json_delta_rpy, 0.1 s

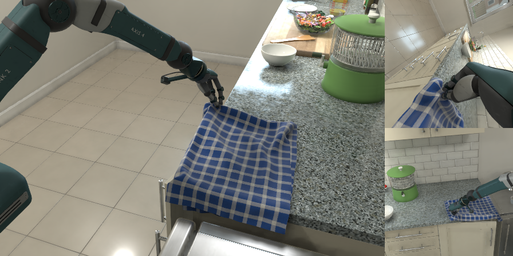R 652 -387 973, 0 -42 -91, 100 -8 4, 0, tips 12 41 125, 21 50 125, 3 50 125. Camera -310 -640 1523, 79 27 -55, 33 -94 1

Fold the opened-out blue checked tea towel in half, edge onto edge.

{"arm": {"position": {"x": 1.0, "y": 3.5, "z": -1.0}, "rotation": {"roll": 0.0, "pitch": 0.0, "yaw": 0.7}}}
